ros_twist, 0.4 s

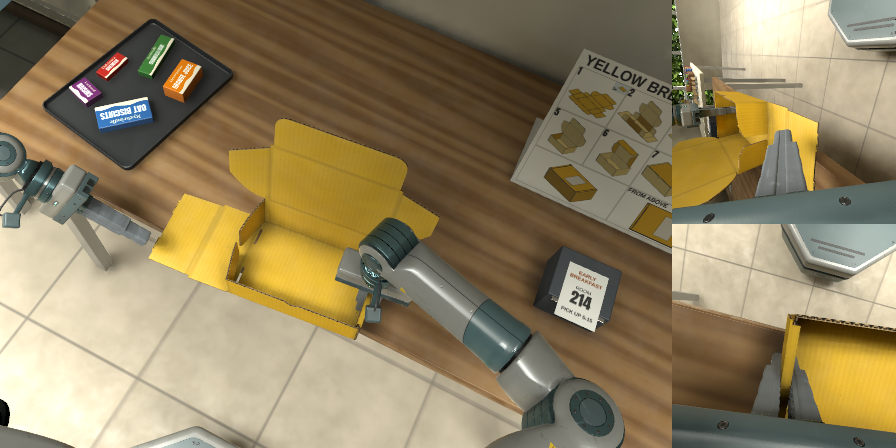R 557 -149 800, 0 0 -100, -10 99 0, 9. L 469 266 849, 12 -83 -55, -22 51 -83, 0. Base. Camera 165 -174 1861, 43 12 -89, 43 -90 9

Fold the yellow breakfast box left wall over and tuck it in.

right_twist: {linear: {x: 0.000, y: 0.000, z: 0.000}, angular: {x: 0.00, y: 0.00, z: 0.00}}
right_gripper: {position: 0.000}
left_twist: {linear: {x: -0.003, y: 0.037, z: -0.125}, angular: {x: 0.05, y: -0.17, z: -0.14}}
left_gripper: {position: 0.000}
cmd_vel: {linear: {x: 0.000, y: 0.000}, angular: {z: 0.000}}
